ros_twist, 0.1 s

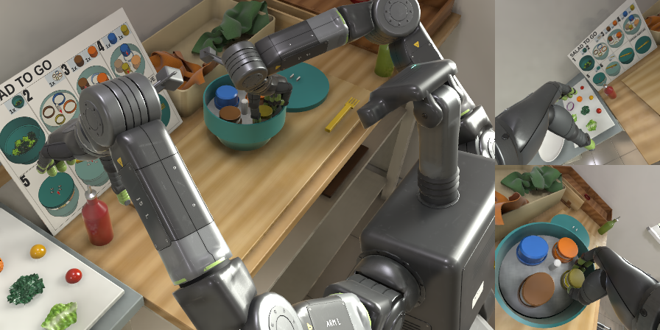R 515 -97 102, 0 0 -100, 6 -100 0, 32, tips 15 22 124, 24 69 126, 6 69 125, -10 42 56, -22 42 51. L 470 399 334, 0 0 -100, -100 0 0, 96, tips 15 12 123, 21 -106 124, 4 -106 125, -13 -107 122, -28 -104 102. Base. Camera -46 742 962, 41 -57 -71, -80 -60 2

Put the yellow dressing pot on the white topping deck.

right_twist: {linear: {x: 0.000, y: 0.000, z: 0.000}, angular: {x: 0.00, y: 0.00, z: 0.00}}
right_gripper: {position: 0.033}
right_thumb: {thumb_x: -0.010, thumb_y: -0.012, thumb_z: 0.000}
right_index: {index_x: 0.001, index_y: 0.021, index_z: 0.000}
right_middle: {middle_x: 0.000, middle_y: 0.021, middle_z: 0.000}
right_ring: {ring_x: 0.000, ring_y: 0.000, ring_z: 0.000}
right_little: {little_x: 0.000, little_y: 0.000, little_z: 0.000}
left_twist: {linear: {x: 0.000, y: 0.000, z: 0.000}, angular: {x: 0.00, y: 0.00, z: 0.00}}
left_gripper: {position: 0.096}
left_thumb: {thumb_x: 0.000, thumb_y: 0.000, thumb_z: 0.000}
left_index: {index_x: 0.000, index_y: 0.000, index_z: 0.000}
left_middle: {middle_x: 0.000, middle_y: 0.000, middle_z: 0.000}
left_ring: {ring_x: 0.000, ring_y: 0.000, ring_z: 0.000}
left_little: {little_x: 0.000, little_y: 0.000, little_z: 0.000}
cmd_vel: {linear: {x: 0.000, y: 0.000}, angular: {z: 0.00}}
